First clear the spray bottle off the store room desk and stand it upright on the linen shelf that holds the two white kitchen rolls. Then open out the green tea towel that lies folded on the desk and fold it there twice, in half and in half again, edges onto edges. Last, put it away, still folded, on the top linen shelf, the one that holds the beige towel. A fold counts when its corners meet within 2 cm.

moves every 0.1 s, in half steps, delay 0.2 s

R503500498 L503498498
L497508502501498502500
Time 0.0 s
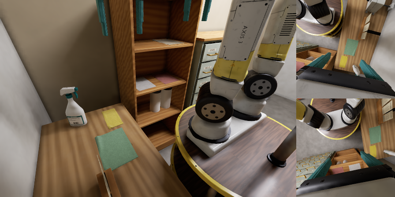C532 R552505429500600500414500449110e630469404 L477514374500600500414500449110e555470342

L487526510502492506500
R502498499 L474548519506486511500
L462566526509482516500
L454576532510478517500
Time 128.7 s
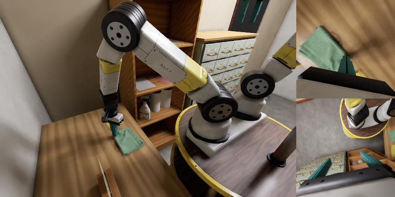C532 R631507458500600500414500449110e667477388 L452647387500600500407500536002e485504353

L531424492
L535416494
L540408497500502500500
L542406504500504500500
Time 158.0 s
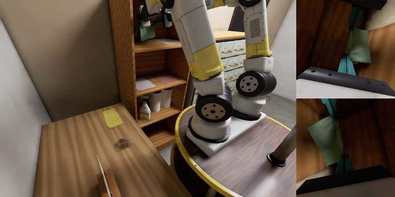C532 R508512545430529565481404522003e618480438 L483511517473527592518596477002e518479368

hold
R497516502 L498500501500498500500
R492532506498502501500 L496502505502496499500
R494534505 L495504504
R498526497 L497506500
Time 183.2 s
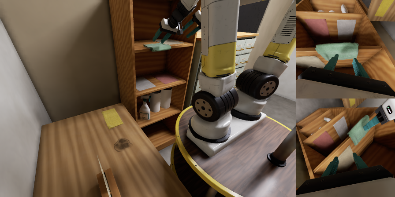C532 R562527510436565541423449462055e661477412 L514535488453566558412470463055e544470361

R499514471546470478500 L500498470492520526500
R497516472547470476500 L500498470492522526500
R494516475545472477500 L501500474492522526500
R492516476545472477500 L499502476493520528500
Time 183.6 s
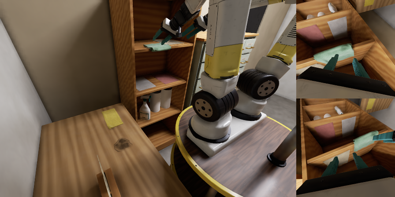C532 R562531504436560548430481431055e668479408 L514535482450560562416451480055e548470353

R492516476547472476500 L499502478493520528500
R488516477547472476500 L499502481492522526500
R483518477545474474500 L497506482492522526500
R483516480541478475500 L497508485493518525500
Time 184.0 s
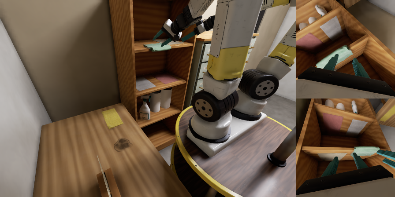C532 R560534499435553555447520418055e668478404 L514535477449553568426433496055e552469348

R485512486535482479500 L498508491494514522500
R483510490529484481500 L501506494495514516500
R483508490527486483500 L501506494496514515500
R484508492524490485500 L498506494496512515500
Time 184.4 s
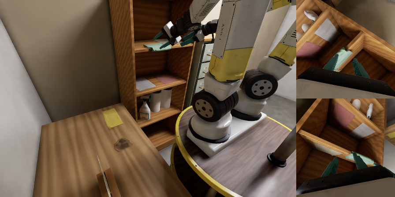C532 R556538496435548559467552421055e659474398 L513537475449548572440421510055e553469345

R484510495522490486500 L496506495497510512500
R484510495519490486500e454490489 L498508497497508512500
R484508495521490485500e462492493 L500508497497510512500
R479510495529488481500e458492496 L500510497495514516500
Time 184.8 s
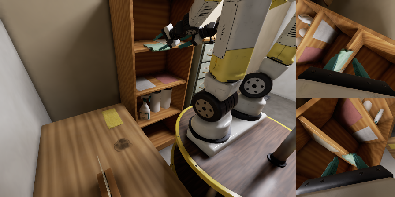C532 R552540494435545561481569430055e647471392 L513539475451545575450415517055e553469345

R474514495535486477500e456494505 L498514497493516520500
R466516495540484473500 L497518502494518522500
R459516498541482472500 L493522508493520525500
R461516504534486475500 L490520513495518524500
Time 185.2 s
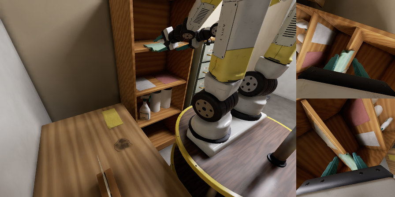C532 R546543494436541565500585447055e638469393 L512542475453541578464410526055e552469346

R466512508523490483500 L489518518496512515500
R478506507511494492500 L492510516498506507500
R491500502
hold
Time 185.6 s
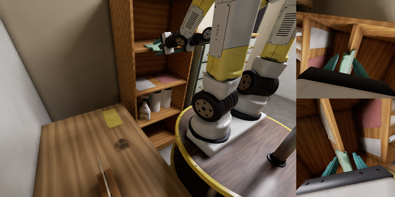C532 R538547495436537567518592467055e634469402 L510546479457538582480408533055e548470352

L500498497
hold
hold
hold
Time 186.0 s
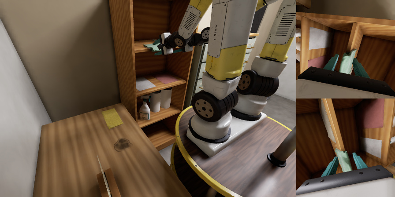C532 R537547495436537567519593467055e634469402 L509546479457538582481408533055e548470352

R502498499 L502498499
hold
R502500499
L502500499
hold
R500498500502500499508 L500498500501500502515
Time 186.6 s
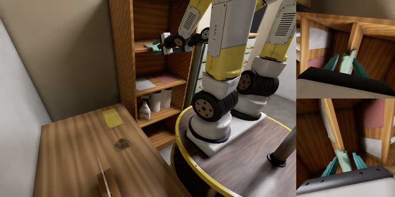C532 R537547496436537567519593467055e634469402 L509546479457538582480408533055e547470352

R493498510 L495496514
R485498521 L489496526501498502500
R482500526 L488498531
R481500524 L492500526
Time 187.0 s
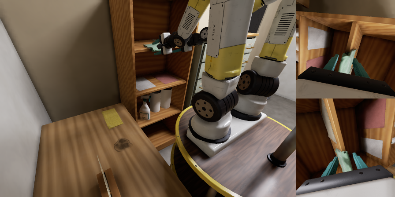C532 R535547498436537568519593468055e634470406 L508546483456537582481407532061e545470355

R485498516 L491498519
R490496510 L493494510
R498490504 L496488505
R502484499 L502484499
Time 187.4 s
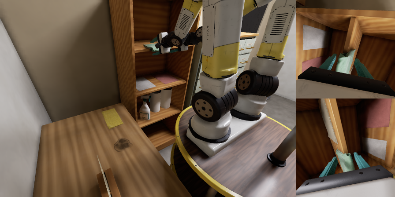C532 R532547503436537568519593468063e634471414 L506546488456537582481407532070e542471359

R505480494 L505480494
R506480491 L506480491
R507482490 L507480490
R507484490 L506482491
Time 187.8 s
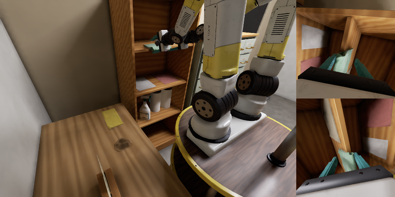C532 R532543502436537568519593468063e634470409 L506542487456537582481407532070e544470357

R505486494 L505484494
R502488496 L502488496
R498492501 L498492501
R496494505 L496496505
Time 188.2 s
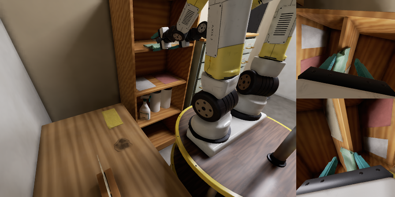C532 R533540501436537568519593468063e634470406 L507539486456537582481407532070e546470354

R498496507 L496498508
R498498507 L498498507
L500498503
hold
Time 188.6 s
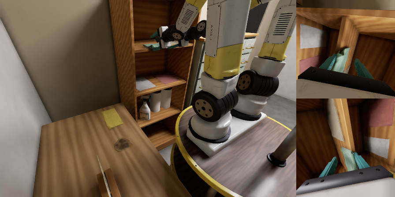C532 R532540503436537568519593468063e634470408 L506539488456537582481407532070e545470356

L500498497
hold
R500498497500500500494 L500498497500500500494
R495496494500498500500 L499496496500502500500
R489496488500496503500 L498494494499504498500
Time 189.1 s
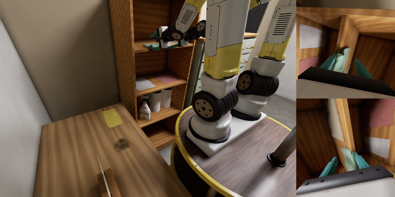C532 R532540503436537568519593468063e634470408 L506539488456537582481407532070e545470356

R483500483500494503500 L500502493500506497500
R479506481498494501494 L502508493503506498494
R477508479498494501500 L504510492502506499500
R480508480500494503494 L504510492500506497494
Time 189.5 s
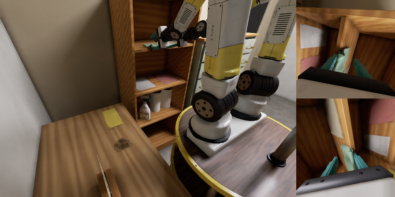C532 R528540500433537565519593468051e634470409 L506539487459537584481407532058e545470354

R485508483500496503500 L506512491
R490508487498498501494 L506512491500502500494
R496506491 L505512494
R501508494500500500494 L504512495500500500494
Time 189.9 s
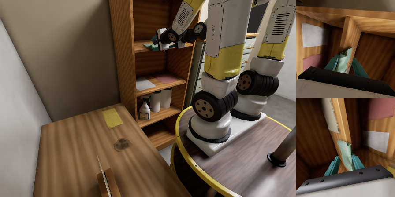C532 R524542497431536563519593467039e633471412 L506542486462537585481407533046e545470354

R504510495 L504512495
R504510492500500500494 L505510494500500500494
R504508492
R504508495500500500494 L502500496500500500494
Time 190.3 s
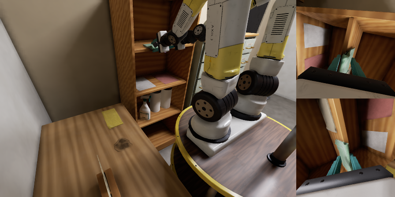C532 R524545496431536563519593467027e633471413 L507545485462537585481407533034e545470355

R502504496
R500500497500500500494 L500498497500500500494
hold
R502498499501500502494 L500498497500500500494
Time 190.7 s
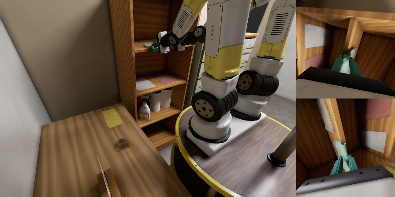C532 R524546495431536563519593467015e633471413 L507545484462538585481407533022e545470354

L502500499
R503498498500500500497 L502500499500500500494
hold
R502500499500500500497 L500498497501500502497
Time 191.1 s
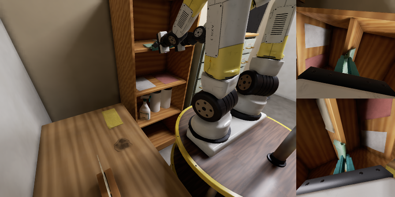C532 R524546495431536563519593468005e633471413 L507545484462538585481407533010e545470355

R502500499
L502498499500500500497
L502498499
hold
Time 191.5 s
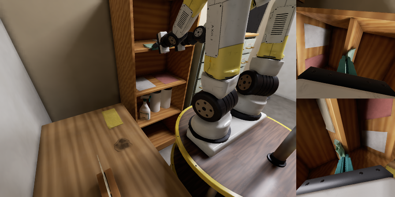C532 R524545495431535563518593468004e633471414 L507545484462537585482407533004e545470355

R503502498499500498504
hold
L500500497500500500504
L500498497
R504498495 L504494495
R506492491499500498500 L506490491499500498500
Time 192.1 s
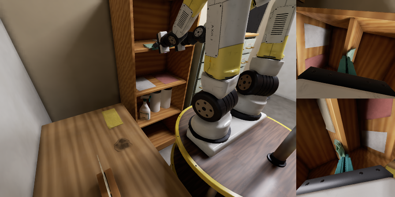C532 R524545495431536563519593468004e633471413 L507545484462537585481407533004e545470355

R509486486495500496500 L508486487495500496500
R511480484492500496500 L509480481492500496500
R513476480491500494500 L511476477491500494500
R515474479490500493500 L511474477490500493500
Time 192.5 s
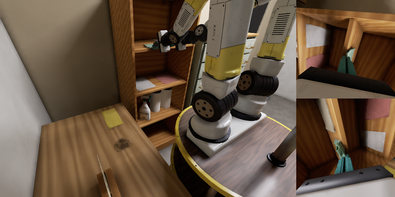C532 R525543493431539562521592465004e634470407 L508543483463540584480409535004e548470350

R513478483491500494500 L509480481489500496500e537498485
R510486487492500496500 L508488487492500496500e535498497
R508488491493500498500 L506490491495498496500
R508488491495500496500 L504488489496500498500
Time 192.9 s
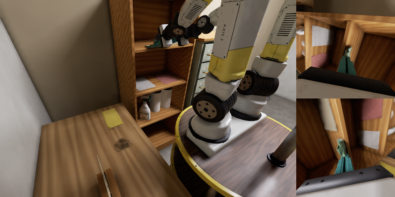C532 R527539489433546559525588459004e634469398 L510538479465548580476412542004e556469346

R509488488495500496500 L504488489495500496500e500500490
R510486487492500496500 L506486488492500496500e487502485
R509484486492500496500 L508486484489500496500
R511484484491500494500 L510484483488500494500
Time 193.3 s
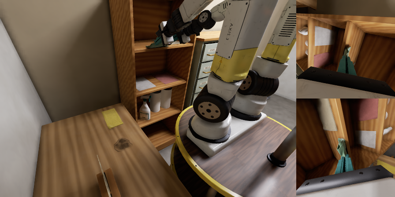C532 R529537488434551556527585455004e635469394 L511536477466552579474415545004e557469343

R511482484490500493500 L507484482488500494500
R512482486488502491500 L510484483488500494500
R512482486487502492500 L510484483487500492500
R511484484487500492500 L508486484487500492500
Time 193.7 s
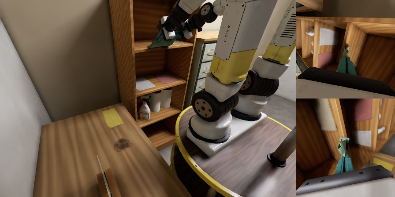C532 R530533484437558552531580448003e633469389 L513533474469560574470420552004e553470340

R509488486490500493500 L506488488490500493500
R509490488492500496500 L506490491491500494500
R507492492496500498500 L506492491
R504494495
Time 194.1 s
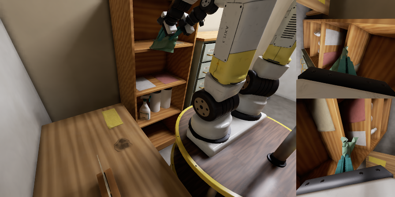C532 R532530482441565547535573442003e633469387 L515530471473567569466427559004e552470339

R502496496499500498500 L502496496
hold
hold
hold
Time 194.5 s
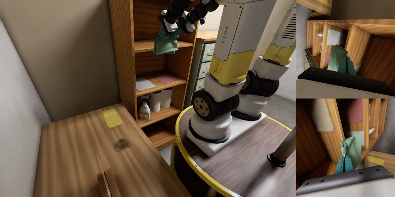C532 R533529481441567546536572440003e632469386 L515529470473569567466428560004e552470339

L500500497499500498500
hold
R504498499 L502498499
hold
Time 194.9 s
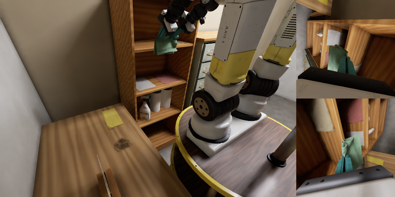C532 R532529481441567546536572440003e633469386 L515529470474569567465428560004e552470339

hold
hold
hold
hold
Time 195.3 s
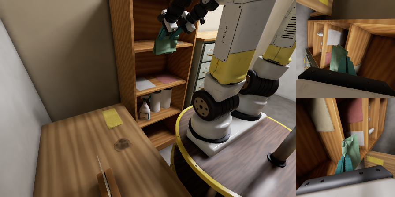C532 R533529481441567545535572440003e633469386 L515529471474569567465428560004e552470339

hold
hold
hold
hold
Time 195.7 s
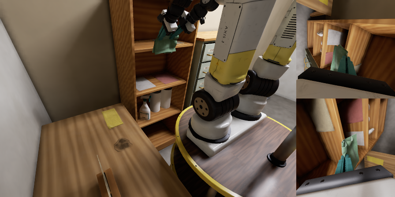C532 R533529481441567546536572440003e633469386 L515529471474569567465428560004e552470339

hold
hold
hold
hold
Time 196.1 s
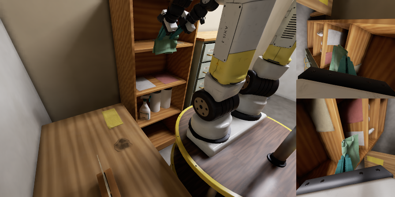C532 R533529481441567546536572440003e633469386 L515529471474569567465428560004e552470339

hold
hold
hold
hold
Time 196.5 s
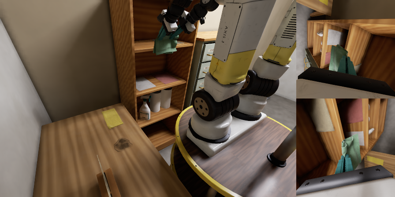C532 R533529481441567546536572440003e633469386 L515529471474569567465428560004e552470339

hold
hold
hold
hold
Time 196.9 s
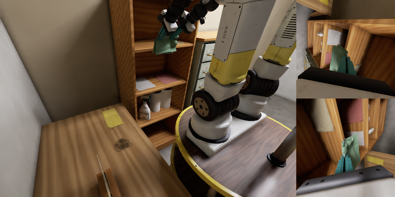C532 R533529481441567546536572440003e633469386 L515529471474569567465428560004e552470339

hold
hold
hold
hold
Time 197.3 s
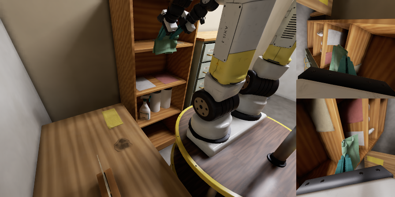C532 R533529481441567546536572440003e633469386 L515529471474569567465428560004e552470339

hold
hold
R499504506 L496504505
R493512515 L491510514
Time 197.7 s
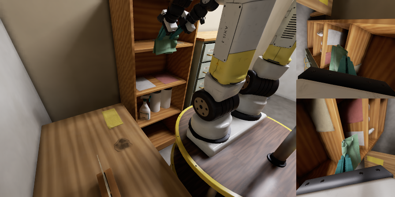C532 R533529481441567546536572440003e633469386 L515529471474569567465428560004e552470339

R489518523 L487516522
R487520527 L485520526
R485518531 L481520529
R483516535 L479518533
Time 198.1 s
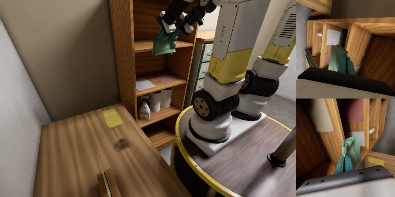C532 R530532485441567545536572440003e632469394 L513532475474569567465428560004e549470345

R481512539 L477514539
R479510543 L475510543
R477506547 L473506545
R476506548 L473504545
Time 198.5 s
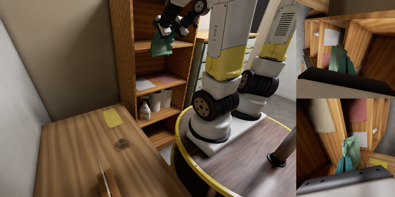C532 R526536493441567545536572440003e634471412 L508536483474569567465428560004e545470355

R477508549 L470506547
R477506549 L470508550
R476506548 L470506547
R473506545 L472504543
